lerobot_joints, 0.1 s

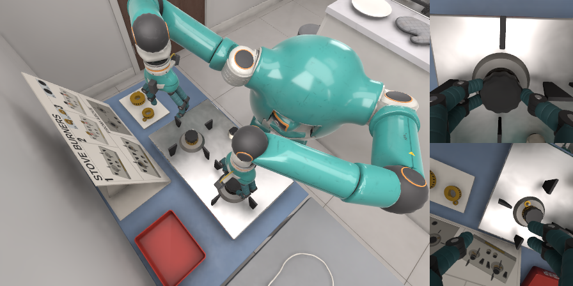R joints 105 120 -40 122 126 -108 -50, 332 -376 196, 0 0 -100, 0 100 0, 71, tips 0 -46 146, 12 42 147, -12 42 147. L joints 138 26 -76 85 -73 92 -29, 435 -115 100, 0 0 -100, -47 -88 0, 46, tips 0 32 145, 12 -30 146, -12 -31 146. Torso joints 329. Base. Camera 664 -113 721, -46 -15 -88, -38 92 4
{"right_j1.pos": 104.8, "right_j2.pos": 119.5, "right_j3.pos": -40.2, "right_j4.pos": 121.9, "right_j5.pos": 125.8, "right_j6.pos": -108.0, "right_j7.pos": -49.6, "right_grip.pos": 57, "right_thumb_x.pos": 0.0, "right_thumb_y.pos": -46.3, "right_thumb_z.pos": 145.8, "right_index_x.pos": 11.5, "right_index_y.pos": 42.3, "right_index_z.pos": 146.5, "right_middle_x.pos": -11.5, "right_middle_y.pos": 42.2, "right_middle_z.pos": 146.5, "left_j1.pos": 137.7, "left_j2.pos": 26.4, "left_j3.pos": -76.2, "left_j4.pos": 84.9, "left_j5.pos": -73.1, "left_j6.pos": 92.5, "left_j7.pos": -29.0, "left_grip.pos": 36, "left_thumb_x.pos": 0.0, "left_thumb_y.pos": 32.3, "left_thumb_z.pos": 145.1, "left_index_x.pos": 11.5, "left_index_y.pos": -30.0, "left_index_z.pos": 146.1, "left_middle_x.pos": -11.5, "left_middle_y.pos": -30.7, "left_middle_z.pos": 146.2, "t1.pos": 329.3, "forward.pos": 0.0, "left.pos": 0.0, "turn_left.pos": 0.0}

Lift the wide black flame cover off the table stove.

{"right_j1.pos": 104.7, "right_j2.pos": 119.6, "right_j3.pos": -40.4, "right_j4.pos": 122.1, "right_j5.pos": 125.8, "right_j6.pos": -107.8, "right_j7.pos": -49.7, "right_grip.pos": 60, "right_thumb_x.pos": 0.0, "right_thumb_y.pos": -47.0, "right_thumb_z.pos": 145.0, "right_index_x.pos": 11.5, "right_index_y.pos": 45.6, "right_index_z.pos": 146.5, "right_middle_x.pos": -11.5, "right_middle_y.pos": 45.6, "right_middle_z.pos": 146.5, "left_j1.pos": 139.8, "left_j2.pos": 26.9, "left_j3.pos": -79.4, "left_j4.pos": 85.3, "left_j5.pos": -70.7, "left_j6.pos": 90.0, "left_j7.pos": -1.6, "left_grip.pos": 24, "left_thumb_x.pos": 0.0, "left_thumb_y.pos": 11.7, "left_thumb_z.pos": 139.3, "left_index_x.pos": 11.5, "left_index_y.pos": -15.9, "left_index_z.pos": 142.3, "left_middle_x.pos": -11.5, "left_middle_y.pos": -15.4, "left_middle_z.pos": 142.2, "t1.pos": 330.4, "forward.pos": -0.1, "left.pos": 0.0, "turn_left.pos": 0.0}
